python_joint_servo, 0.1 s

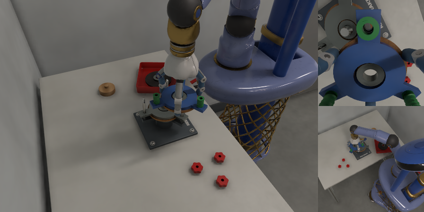R joints -50 21 -18 91 7 68 -91, 436 276 173, 0 1 -100, -52 85 1, 99, tips 0 -59 147, 50 29 147, -49 27 147. Torso joints 498. Camera 673 758 647, -25 -68 -69, -94 35 -1
arm.servo_j([-0.873, 0.370, -0.316, 1.596, 0.129, 1.191, -1.589])
arm.gripper.move(0.099)
arm.move_thumb(0.000, -0.059, 0.147)
arm.move_index(0.050, 0.029, 0.147)
arm.move_middle(-0.049, 0.027, 0.147)
torso.move(0.498)

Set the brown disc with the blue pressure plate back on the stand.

arm.servo_j([-0.802, 0.330, -0.332, 1.653, 0.116, 1.178, -1.674])
arm.gripper.move(0.084)
arm.move_thumb(0.000, -0.020, 0.139)
arm.move_index(0.001, 0.000, 0.130)
arm.move_middle(0.000, 0.001, 0.129)
